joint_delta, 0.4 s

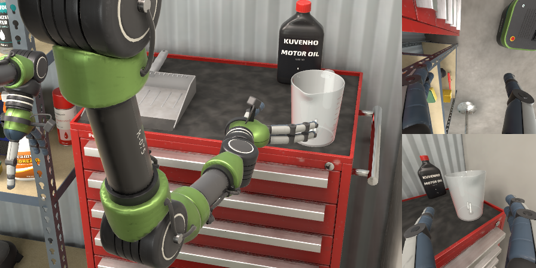R joints 12 6 77 101 -20 -10, 709 -363 1057, 84 -53 -8, -53 -85 0, 126, tips 0 -75 146, 12 74 147, -12 74 147. L joints 0 39 37 0 -116 0, 600 221 914, 0 0 -100, -100 0 0, 126, tips 0 75 145, 12 -74 147, -12 -74 147. Torso joints 786. Camera -558 -512 1762, 83 22 -51, 25 -97 -1

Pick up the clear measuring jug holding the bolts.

R501487579313502699500t500500500i500500500m500500500 L500502494500504500500 T463
